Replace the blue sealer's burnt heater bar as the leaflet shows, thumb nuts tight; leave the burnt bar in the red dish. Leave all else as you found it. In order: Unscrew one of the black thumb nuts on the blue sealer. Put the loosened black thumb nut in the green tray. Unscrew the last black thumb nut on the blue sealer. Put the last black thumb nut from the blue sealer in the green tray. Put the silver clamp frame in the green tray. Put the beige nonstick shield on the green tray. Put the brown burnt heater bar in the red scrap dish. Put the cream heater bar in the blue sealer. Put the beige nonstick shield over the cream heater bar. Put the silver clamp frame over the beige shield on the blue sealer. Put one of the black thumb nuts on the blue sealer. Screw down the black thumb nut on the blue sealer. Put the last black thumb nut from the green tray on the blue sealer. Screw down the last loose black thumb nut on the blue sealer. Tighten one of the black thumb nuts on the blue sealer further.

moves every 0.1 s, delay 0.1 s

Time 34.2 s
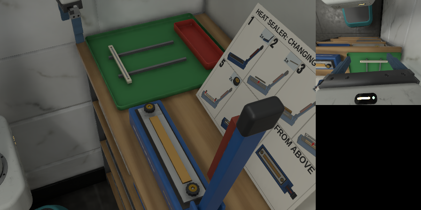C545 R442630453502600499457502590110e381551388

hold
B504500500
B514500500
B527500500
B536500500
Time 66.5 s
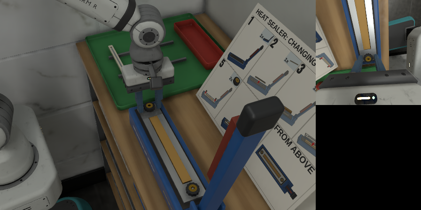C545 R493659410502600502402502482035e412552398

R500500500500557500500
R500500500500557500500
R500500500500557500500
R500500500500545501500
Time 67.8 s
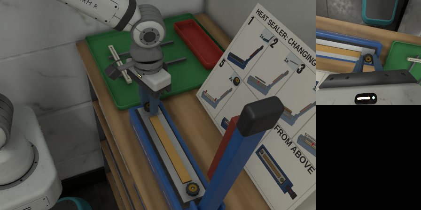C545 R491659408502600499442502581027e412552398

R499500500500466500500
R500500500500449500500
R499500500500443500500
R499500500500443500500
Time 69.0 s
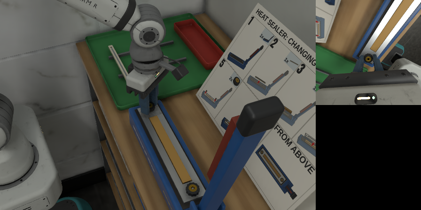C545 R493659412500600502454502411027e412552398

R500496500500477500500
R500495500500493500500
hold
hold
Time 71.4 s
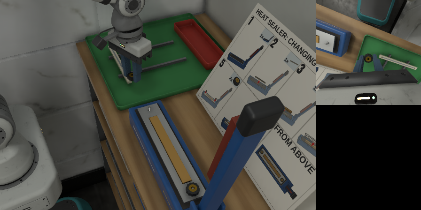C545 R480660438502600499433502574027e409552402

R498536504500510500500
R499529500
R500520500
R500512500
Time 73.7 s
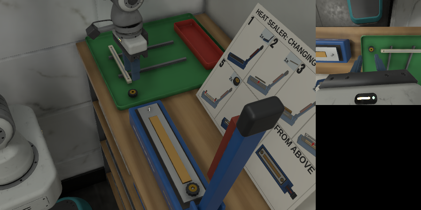C545 R480653435502600498464502593037e408552401

R515489464498553498500
R514496464498553498500
R514499463499552498500
R515500463499552497500
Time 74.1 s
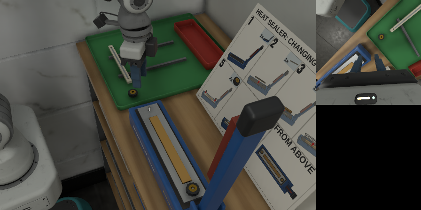C545 R484649421501600495537504593037e405551398

R514500464498553497500
R514500464498553497500
R515500464499553496500
R515500464499552495500
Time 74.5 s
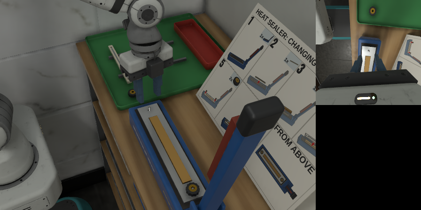C545 R489649408501600492590503543037e407552397

R515499463499552495500
R515499463499553495500
R514499464500553494500
R514499465500552494500
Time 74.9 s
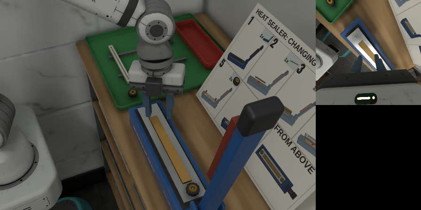C545 R495649395501600491595496469037e410552396

R514499465500552494500
R516499462499552494500
R517499459499551493500
R517500456500544494500
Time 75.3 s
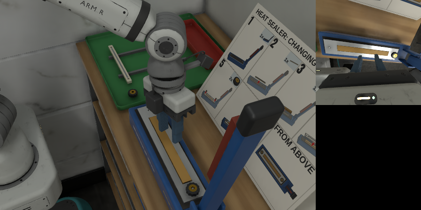C545 R503649380502599490548490413037e415553394

R517502455501534495500
R517503457500523497500
R516504461500514498500
R512506471500508499500
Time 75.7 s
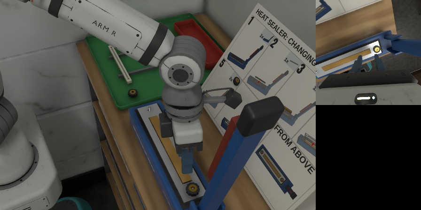C545 R511649362503599489505489401037e423555389

R507509483
R503508494
R501504499
hold
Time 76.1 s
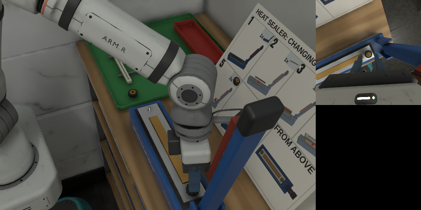C545 R513652355504599489500489401037e428557385

R499500500
hold
R500502500500500500503
R500505499
R500510499500500500496
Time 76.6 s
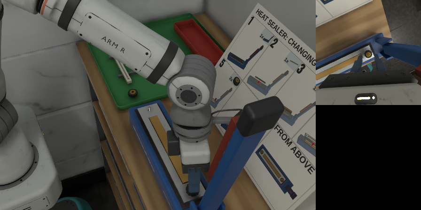C545 R513653355504599489501489401038e428557385

R500512498
R501512498
R501510498
R500508499
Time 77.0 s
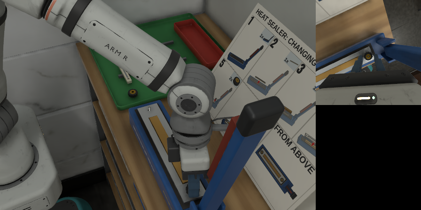C545 R513657354504599489501489401034e430557385

hold
hold
hold
R500500500500500500488
hold
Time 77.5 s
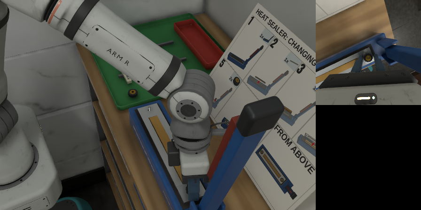C545 R513659354504599489501489401034e431558384

hold
hold
hold
hold
R500499500499487501495
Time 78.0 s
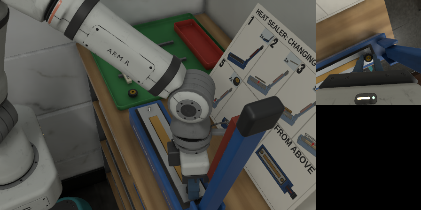C545 R513659354504599489501489401027e431558384

R500499500498464504500
R500499500496445507500
R500499500496438508500
R500499500496437508500
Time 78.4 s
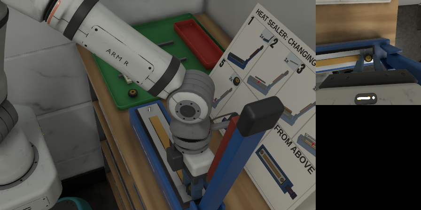C545 R512659355504599489543488410027e431558384

R500499500496438508500
R500500501496438508500
R500500501497438508500
R500500501497437509500
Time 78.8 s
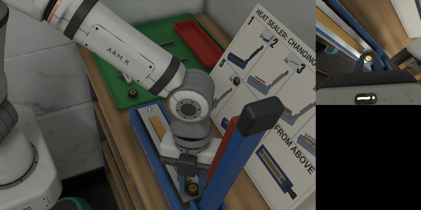C545 R510659354503599486597494478027e431558384

R499500501497437509500
R499499500497437509500
R499499500497438509500
R499499500496438509500
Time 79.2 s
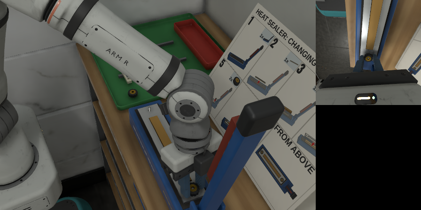C545 R510659352505599486578505562027e431558384

R499499500495438509500
R499500500495437508500
R499500500496437508500
R499500500496438509500
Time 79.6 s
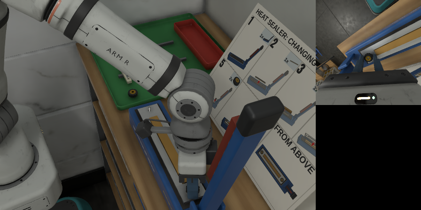C545 R511659350506599486501514599027e431558384

R499500500496438509500
R499500500496437508500
R499500500496437508500
R499500500497451507500
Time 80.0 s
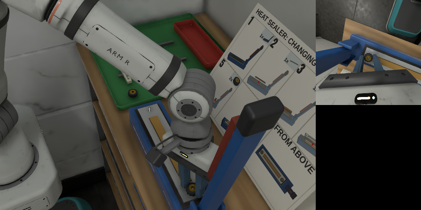C545 R513658350507599487422514561027e431558384

R499500500499475504500
R499500500500493501500
hold
hold
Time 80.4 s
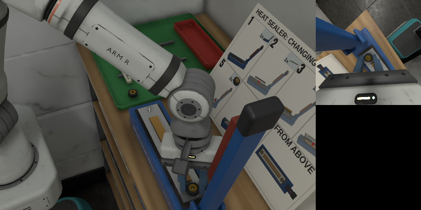C545 R514658350507599488403509521027e431558384

R499500500500500500514
R499500500500500500508
hold
hold
R501500500500514498500
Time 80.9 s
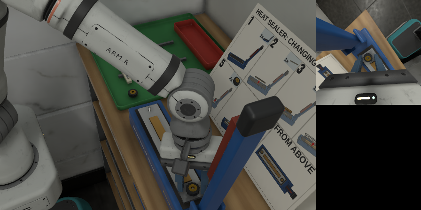C545 R514658350507599488403509521035e431558384

R500500500502537495500
R500500500503555493500
R500500499503562492500
R500500500503562492500
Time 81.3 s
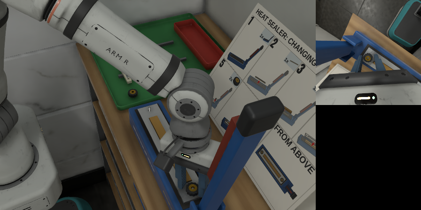C545 R513658350507599487422514561035e431558384

R500500500504562492500
R500499500504562492500
R500500500503563492500
R500500500503563492500
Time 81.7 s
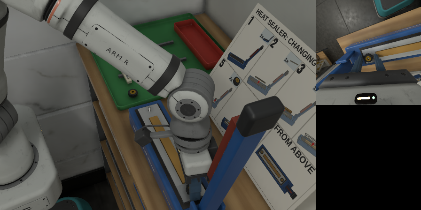C545 R511659350506599486499514599035e431558384

R500500500503562492500
R500500500504562492500
R500500500504562492500
R500500500503563492500
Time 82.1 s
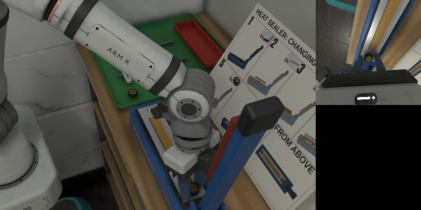C545 R510659352504599485578506563035e431558384

R500500500503563492500
R500500501503562492500
R500500500503562491500
R500500500503562492500
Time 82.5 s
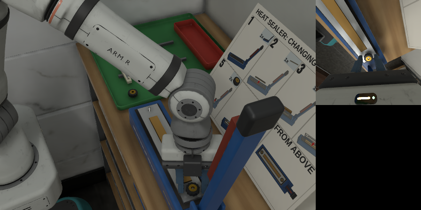C545 R510659354503599487598494479035e431558384

R500500500503563492500
R500500500503563492500
R500500500503562491500
R500500500503549493500
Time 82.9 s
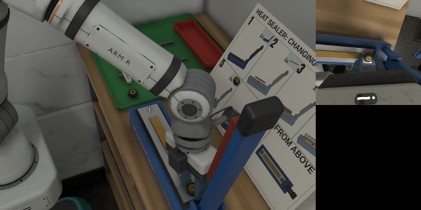C545 R513659355503599488543488411035e431558384

R500500500501525497500
R500500500500507499500
hold
hold
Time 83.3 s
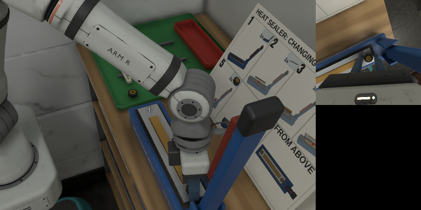C545 R514659354504599488500488401035e431558384

R500500500500500500487
hold
hold
hold
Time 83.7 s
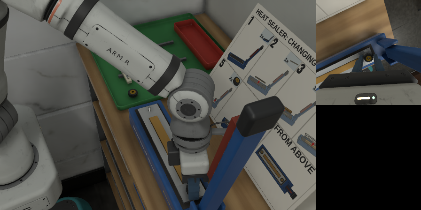C545 R514659354504599488500488401029e431558384

hold
hold
R500499500500487502500
R500499500498463505500
R500499500497445507500
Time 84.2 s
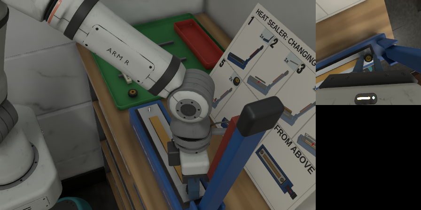C545 R513659354504599489506489401028e431558384

R500499500496438508500
R500499500496437508500
R500500500497438508500
R500500500497438508500
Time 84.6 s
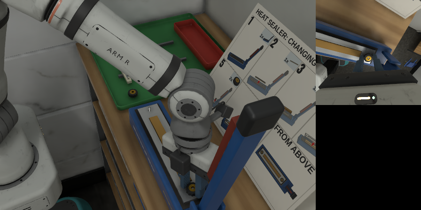C545 R511659354503599487578489438028e431558384

R500500500497438509500
R500500500496437509500
R499500500497437509500
R499500500497437508500
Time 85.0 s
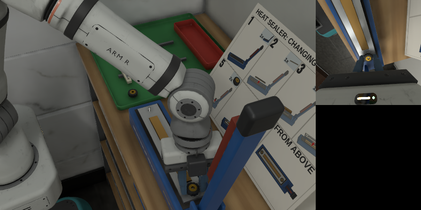C545 R510659353504599486598499522027e431558384

R499500500496438509500
R499500500495438509500
R499500500496438509500
R500501500496437509500
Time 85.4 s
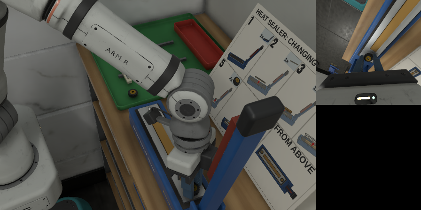C545 R510659351506599485544511589027e431558384

R500501500495437509500
R500501500495437508500
R500500500496438508500
R500500500497438508500
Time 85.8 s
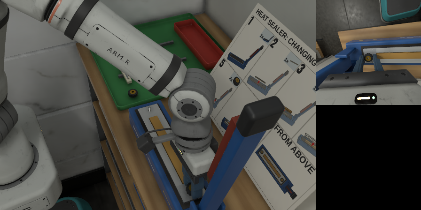C545 R512658349506599486457515589027e431558384

R500501500497437508500
R500501500497450506500
R500501500498474503500
hold
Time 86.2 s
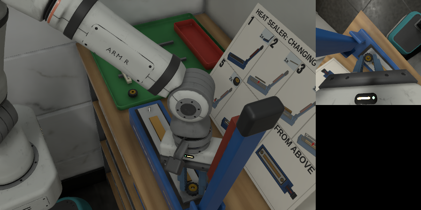C545 R514658350507599488406511533027e431558384

hold
hold
R500501500500501501514
R500501500500501501508
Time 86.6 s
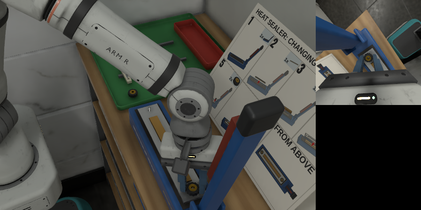C545 R514658350507599487403510521027e431558384

hold
hold
R499499500501513498500
R500499500502537495500
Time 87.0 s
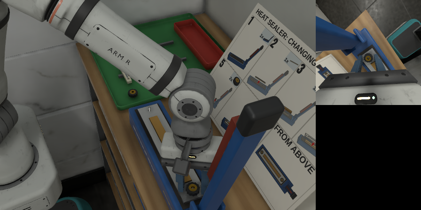C545 R514659350506599487403509523035e431558384

R500499500503555492500
R500500500503561492500
R499500500503562492500
R500500500503563492500
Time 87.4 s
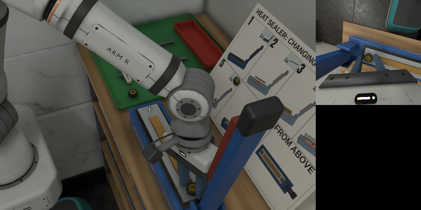C545 R512658349507599486446515583035e431558384

R500500500503563492500
R500500500504562492500
R500501500504562492500
R500500500503562492500
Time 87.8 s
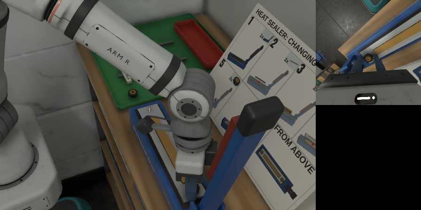C545 R510659350505599485532512594035e431558384

R500500500503563492500
R500500500503563491500
R500500500503562491500
R500500500503562492500
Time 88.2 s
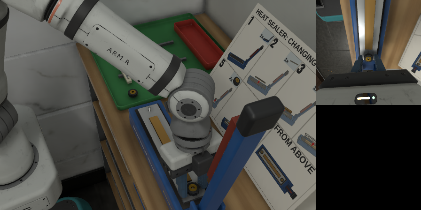C545 R510659352504599485594501533035e431558384

R500500500504562492500
R500500500504562492500
R500500500503563492500
R500500500503563492500
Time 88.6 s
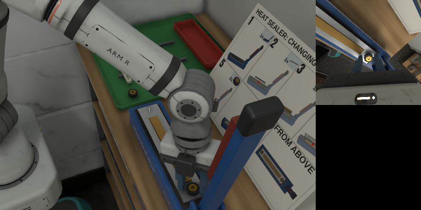C545 R511659354503599487585491448035e431558384

R500500500503562492500
R499499500503562491500
R500500500502549493500
R500500500501526497500
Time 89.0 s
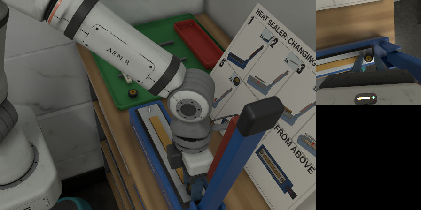C545 R513659354504599488513488402035e431558384

hold
hold
hold
R500500500500500500487
hold
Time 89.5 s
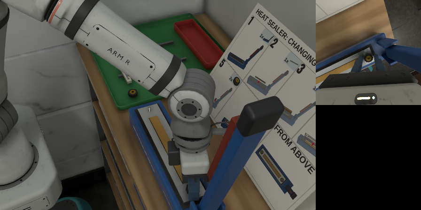C545 R514659354504599488500488401035e431558384

hold
hold
hold
hold
R500500500500486501500
